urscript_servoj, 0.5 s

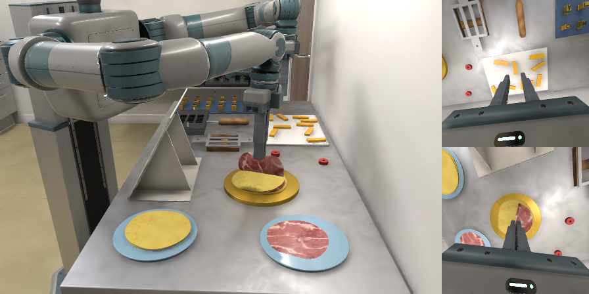R joints 95 18 -92 94 -87 95 -104, 606 -51 86, 0 -10 -99, 0 99 -10, 3. L joints 99 59 -86 114 -82 98 -101, 534 331 142, 0 0 -100, -38 92 0, 31. Torso joints 655. Camera 913 -831 478, -43 81 -41, 89 46 -2
servoj([1.6569, 0.3224, -1.5990, 1.6414, -1.5190, 1.6609, -1.8230]) # right
rq_move(249) # right
servoj([1.7238, 1.0270, -1.5074, 1.9971, -1.4234, 1.7082, -1.7652]) # left
rq_move(193) # left
set_torso([0.655])

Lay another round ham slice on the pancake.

servoj([1.6545, 0.2860, -1.6868, 1.6228, -1.5648, 1.7377, -1.8128]) # right
rq_move(246) # right
